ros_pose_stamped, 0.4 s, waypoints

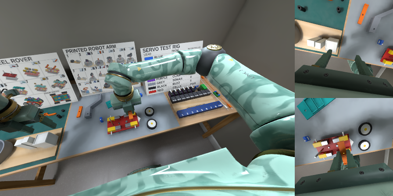R 384 6 130, 0 -1 -100, 3 -100 1, 17. L 384 364 146, 0 0 -100, 2 -100 0, 73. Base. Camera 133 -17 535, 60 -15 -78, -24 -97 0
right_pose: {position: {x: 0.3843, y: 0.0064, z: 0.1300}, orientation: {x: 1.000, y: 0.016, z: 0.000, w: 0.004}}
right_gripper: {position: 0.0168}
left_pose: {position: {x: 0.3836, y: 0.3643, z: 0.1456}, orientation: {x: 1.000, y: 0.009, z: 0.001, w: 0.001}}
left_gripper: {position: 0.0728}
base: {forward: 0.0000, left: 0.0000, turn_left: 0.000}

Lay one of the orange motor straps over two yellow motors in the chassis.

right_pose: {position: {x: 0.3845, y: 0.0065, z: 0.1263}, orientation: {x: 1.000, y: 0.016, z: 0.001, w: 0.004}}
right_gripper: {position: 0.0089}
left_pose: {position: {x: 0.3834, y: 0.3638, z: 0.1459}, orientation: {x: 1.000, y: 0.009, z: 0.001, w: 0.001}}
base: {forward: 0.0000, left: 0.0001, turn_left: 0.000}
